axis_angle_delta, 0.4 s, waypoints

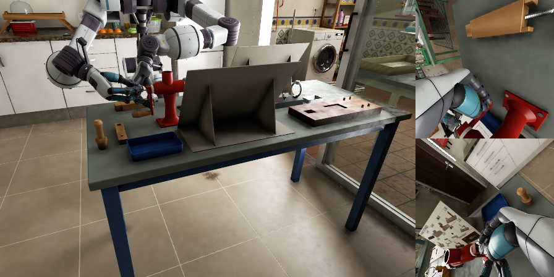R 819 -191 937, -3 97 -24, 85 -10 -52, 0, tips 21 46 153, 33 66 155, 8 65 154. L 786 -140 864, 85 20 -49, 10 85 52, 0, tips 22 -58 150, 35 -64 154, 6 -56 150. Base. Camera 1776 -311 1230, -81 35 -47, 39 92 1

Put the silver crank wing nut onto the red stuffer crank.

right position: 0.0 0.2 -0.5; rotation: 1.00 -0.09 0.01 3.5; thumb: 0.2 2.2 -0.9; index: -0.3 -1.4 -0.6; middle: 0.0 -1.2 -0.6
left position: 0.3 0.0 -0.1; rotation: -0.09 0.94 0.34 0.2; thumb: 0.4 -2.3 -1.2; index: -0.5 1.5 -0.7; middle: 0.1 0.7 -0.4
base: 0.0 0.0 0.0
